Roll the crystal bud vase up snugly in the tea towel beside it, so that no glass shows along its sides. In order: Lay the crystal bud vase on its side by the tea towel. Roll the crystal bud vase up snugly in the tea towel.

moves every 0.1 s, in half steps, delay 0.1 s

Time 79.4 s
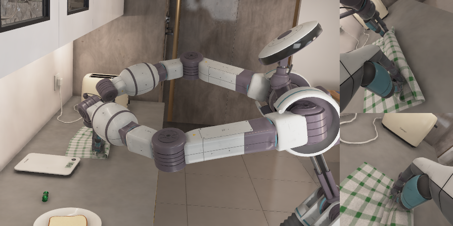C517 R438678760500600500506500600000t521558649i532568654m506567653e539595775 L439679689499600503507503400000t523450652i532434655m506439652e514633580

R512502501 L512502499
R510504501 L512502499
R510500501 L512502501
R510502501 L510502501
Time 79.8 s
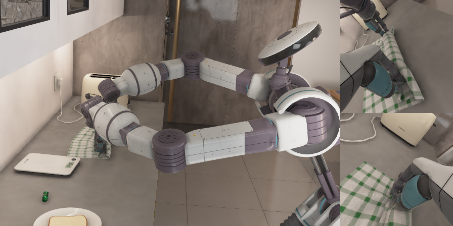C517 R440678760500600500506500600000t521558649i532568654m506567653e540595777 L441679689499600503507503400000t523450652i532434655m506439652e514632578

R508502501 L508502501
R506502501e502492502 L508502499
R506502501 L508502499
hold
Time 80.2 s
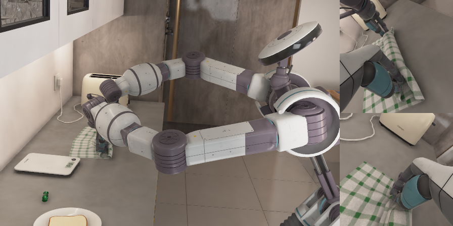C517 R442679760500600500506500600000t521558649i532568654m506567653e541594778 L443679689499600503507503400000t523450652i532434655m506439652e514633576

R502500502
hold
hold
L500500496
L499500494t501482493i497514494m500502499
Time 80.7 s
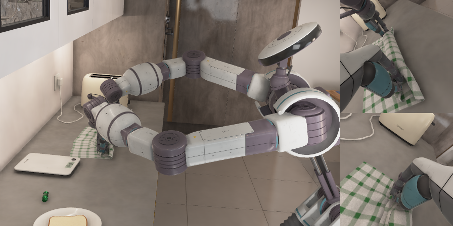C517 R443679760500600500506500600000t521558649i532568654m506567653e542594778 L444679689499600503507503400000t523450652i532434655m506439652e514633576

L499500492t500496498i498502498m500494501
Lt499501501i498498500m500493502
L499500492t499506501i499494500m500490502
L499500492i499497500m500494501
